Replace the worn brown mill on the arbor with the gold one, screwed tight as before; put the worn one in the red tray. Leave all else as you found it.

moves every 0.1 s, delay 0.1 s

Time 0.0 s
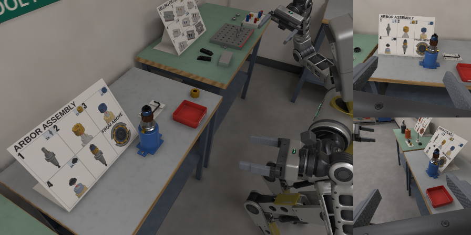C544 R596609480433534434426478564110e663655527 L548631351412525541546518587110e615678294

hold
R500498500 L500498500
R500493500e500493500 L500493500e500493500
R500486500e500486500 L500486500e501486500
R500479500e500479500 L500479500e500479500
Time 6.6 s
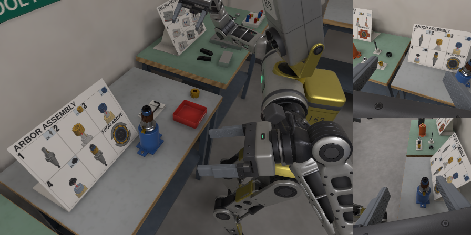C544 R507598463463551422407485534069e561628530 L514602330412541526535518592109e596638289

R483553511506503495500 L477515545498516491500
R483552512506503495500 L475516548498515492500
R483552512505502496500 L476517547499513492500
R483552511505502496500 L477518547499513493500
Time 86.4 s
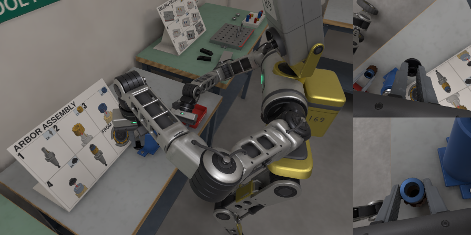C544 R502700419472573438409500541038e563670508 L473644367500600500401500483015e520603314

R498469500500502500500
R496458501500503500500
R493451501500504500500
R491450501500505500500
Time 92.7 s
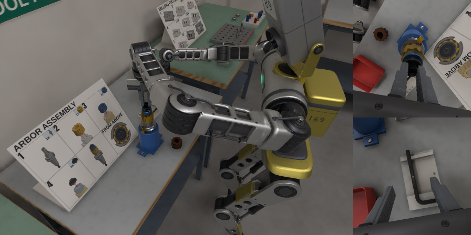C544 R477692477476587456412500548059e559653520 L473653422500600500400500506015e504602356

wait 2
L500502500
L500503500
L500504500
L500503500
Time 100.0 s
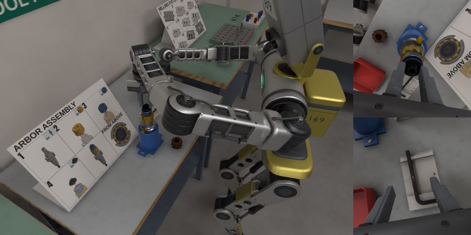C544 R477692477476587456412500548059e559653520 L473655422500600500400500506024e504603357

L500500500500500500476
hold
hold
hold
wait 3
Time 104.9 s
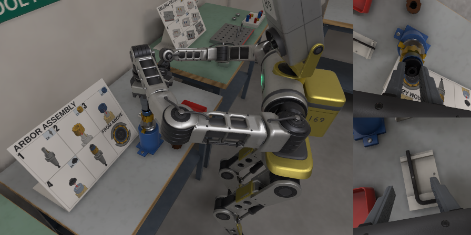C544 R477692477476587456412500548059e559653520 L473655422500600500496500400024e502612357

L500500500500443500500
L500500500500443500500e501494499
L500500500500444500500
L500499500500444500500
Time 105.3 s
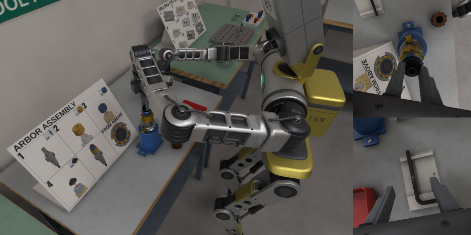C544 R477692477476587456412500548059e559653520 L473655422500600500572500430024e503610357

L500500500500443500500
L500500500500443500500
L501500500500444500500
L500500500500444500500
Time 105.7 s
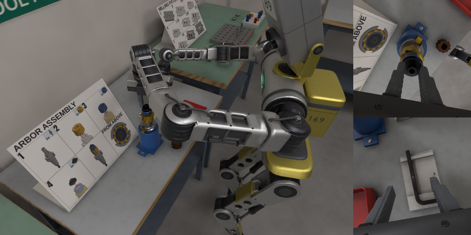C544 R477692477476587456412500548059e559653520 L473655422500600500600500506024e503609357

L500500500500443500500
L500500500501443500500
L500500500500443500500
L500500500500443500500
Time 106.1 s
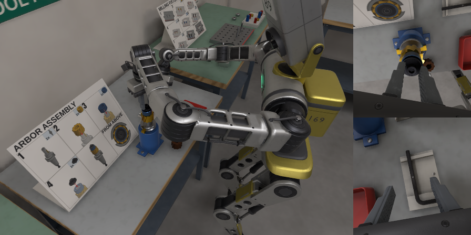C544 R477692477476587456412500548059e559653520 L473655422500600500562500578024e503608356

L500500501500444500500
L500500500500444500500
L500500500500443500500e501493501
L500500500500443500500
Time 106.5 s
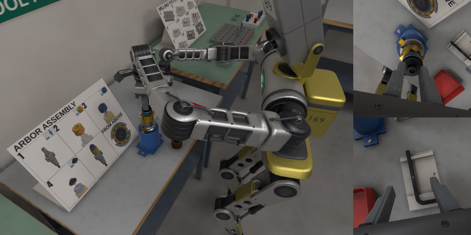C544 R477692477476587456412500548059e559653520 L473655422500600500484500599024e503606356

L500499500500444500500
L500500500500444499500
L500500500500443500500
L500500500500443500500
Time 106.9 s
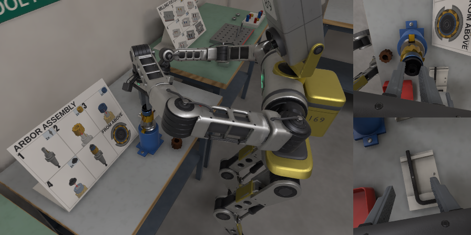C544 R477692477476587456412500548059e559653520 L473655422500600500416500554024e504605357

L500500500500447500500
L500500500500467500500
L500500500500488500500
hold
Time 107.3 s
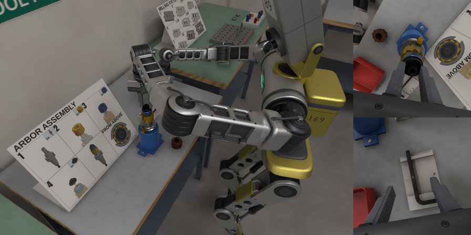C544 R477692477476587456412500548059e559653520 L473655422500600500400500507024e504604357

L500500499500500500476
hold
hold
L501500500
L501500500500504499500
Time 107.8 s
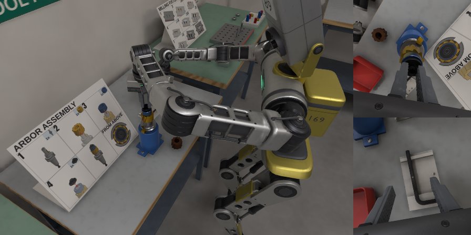C544 R477692477476587456412500548059e559653520 L473655422499600500400499506015e504604356

L501500500500523500500
L501500500500544500500
L501500500500554500500
L501500500500556500500
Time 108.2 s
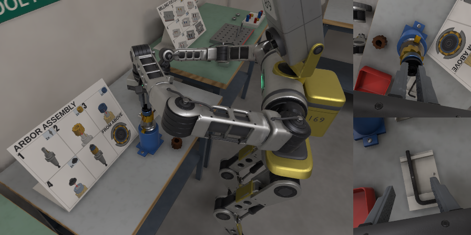C544 R477692477476587456412500548059e559653520 L473655422500600500412500547015e504605356

L501500500500557500500
L501500500500557500500
L501500500500557500500
L501500500500557500500
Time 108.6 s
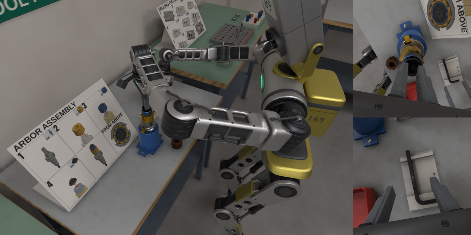C544 R477692477476587456412500548059e559653520 L473655422500600500475500597015e503607356

L501500500500556500500
L501500500500556500500
L501500500500557500500
L501500500500557500500e500500500
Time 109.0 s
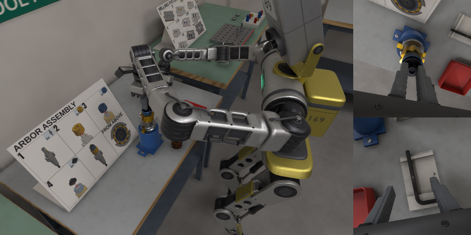C544 R477692477476587456412500548059e559653520 L473655422500600500554500584015e503609356

L501500500500557500500
L501500500500557500500
L501500500500556500500
L501500500500556501500
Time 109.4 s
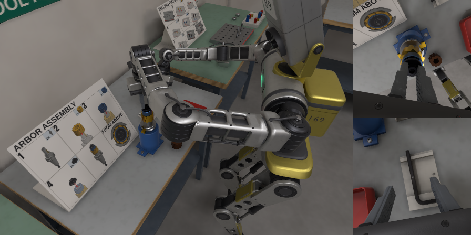C544 R477692477476587456412500548059e559653520 L473655422500600500599500517015e503609356

L501500500500557501500
L501500500500557500500
L501500500500556500500
L501500500500556500500
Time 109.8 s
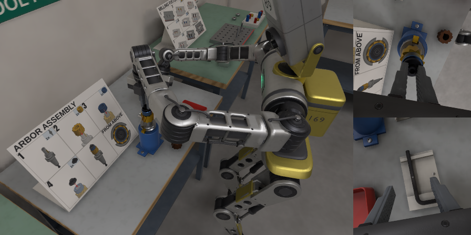C544 R477693477476587456412500548059e559653520 L473655422500600500579500439015e502611356

L501500500499556500500
L501500500499556500500
L501500500500556500500
L501500500500557500500
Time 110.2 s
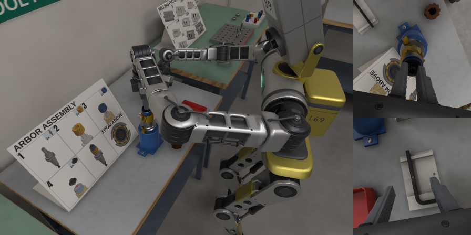C544 R477692477476587456412500548059e559653520 L473655422500600500509500400015e502612356

L501500500500557500500
L501500500500553500500
L501500500500536500500
L501500500499517500515
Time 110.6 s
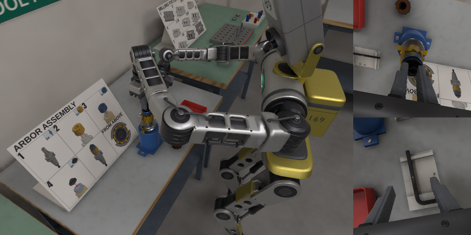C544 R477692477476587456412500548059e559653520 L473655422500600501436500423015e502613356

L501500500499506500509
L500500500
hold
hold
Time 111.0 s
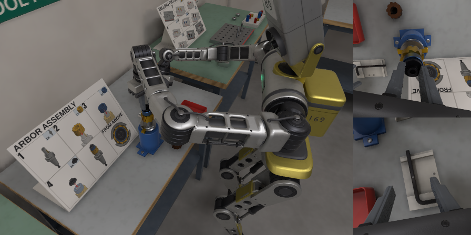C544 R477692477476587456412500548059e559653520 L473655422500600500429500429024e502613357

hold
L500500500501477500500
L500500500501453500500
L500500500500444499500e501496499
L500500500500444499500
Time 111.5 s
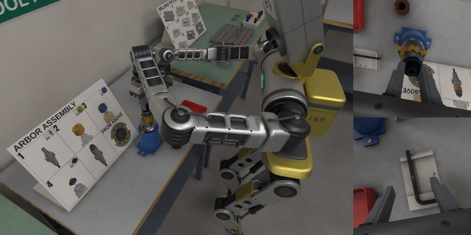C544 R477692477476587456412500548059e559653520 L473655422500600500466500406024e502612356

L500499500500443500500
L500500500500443500500
L500500500500444500500
L500500500500444500500
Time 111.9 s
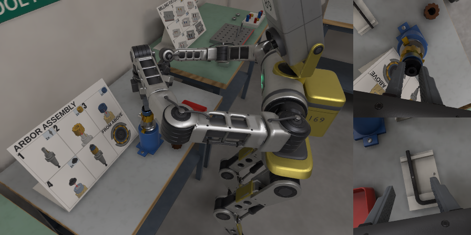C544 R477692477476587456412500548059e559653520 L473655422500600500547500412024e502611356

L500500500500443500500
L500500500500443500500
L500500500500443500500
L500500500500443500500
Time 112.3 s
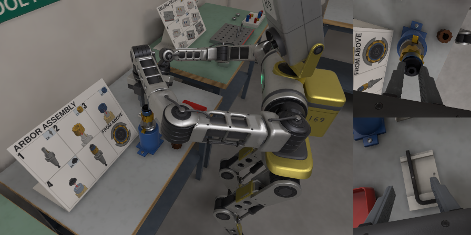C544 R477692477476587456412500548059e559653520 L473655422500600500597500475024e503610357

L500500500501444500500e501494498
L500500500501444500500
L500500500500443499500
L500500500500443499500
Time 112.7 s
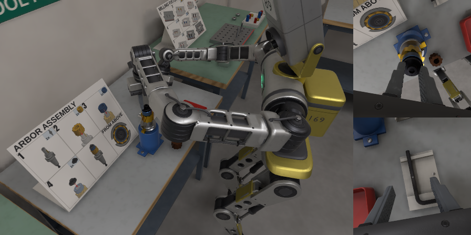C544 R477692477476587456412500548059e559653520 L473655422500600500583500555024e503608356

L500500500500444500500
L500500500500444500500
L500500500500443500500
L500500500500443500500
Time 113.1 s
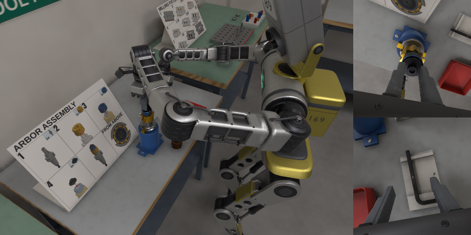C544 R477692477476587456412500548059e559653520 L473655422500600500515500599024e503607356

L500500500500443500500
L500500500500443499500
L500500500500444499500
L500500500500444500500
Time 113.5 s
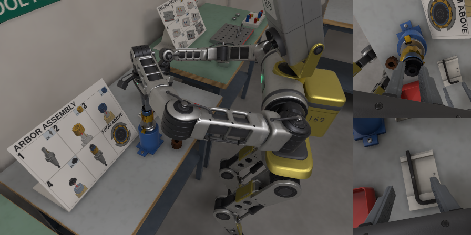C544 R477692477476587456412500548059e559653520 L473655422500600500436500577024e503606356

L500500500500443500500e502492500
L500500500500447500500
L500499500500467500500
L500500500500488500500
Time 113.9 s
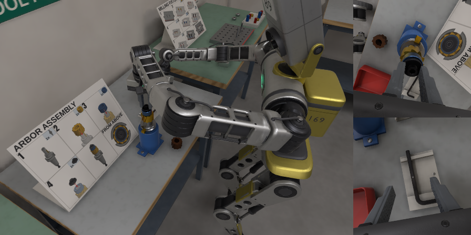C544 R477692477476587456412500548059e559653520 L473655422499600500401499511024e504603356

hold
L500500500500500499476
hold
L501500500500500500500
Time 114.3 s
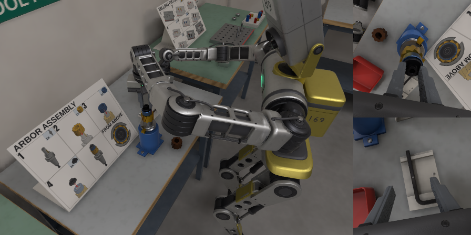C544 R477692477476587456412500548059e559653520 L473655422500600500400500506015e504603357

hold
L501500500500504500500
L501500500500523500500
L501500500500544500500
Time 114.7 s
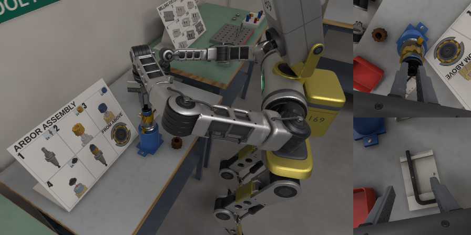C544 R477692477476587456412500548059e559653520 L473655422500600500401500512016e504604356

L501500500500554500500
L501500500500556500500
L501500500500557500500
L501500500500557500500
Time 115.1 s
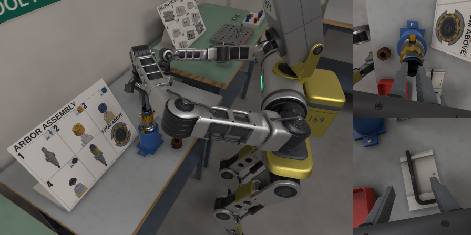C544 R477692477476587456412500548059e559653520 L473655422500600500437500578016e503606356

L501500500500557500500
L501500500500557500500
L501500500500557500500
L501500500500557500500
